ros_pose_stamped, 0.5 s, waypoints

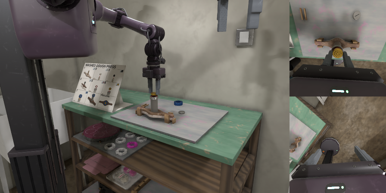R 476 -254 1276, 0 0 -100, 0 -100 0, 110. L 375 269 998, -1 0 -100, 67 -74 -1, 34. Camera 211 -698 1253, 11 95 -27, 99 -13 -4
right_pose: {position: {x: 0.4756, y: -0.2540, z: 1.2761}, orientation: {x: -1.000, y: 0.000, z: 0.001, w: 0.000}}
right_gripper: {position: 0.1100}
left_pose: {position: {x: 0.3751, y: 0.2689, z: 0.9978}, orientation: {x: -0.933, y: -0.359, z: 0.002, w: 0.002}}
left_gripper: {position: 0.0341}

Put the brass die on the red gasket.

right_pose: {position: {x: 0.4746, y: -0.2528, z: 1.2766}, orientation: {x: -1.000, y: 0.000, z: 0.001, w: 0.001}}
left_pose: {position: {x: 0.3743, y: 0.2698, z: 0.9955}, orientation: {x: -0.934, y: -0.358, z: 0.001, w: 0.001}}
left_gripper: {position: 0.0282}
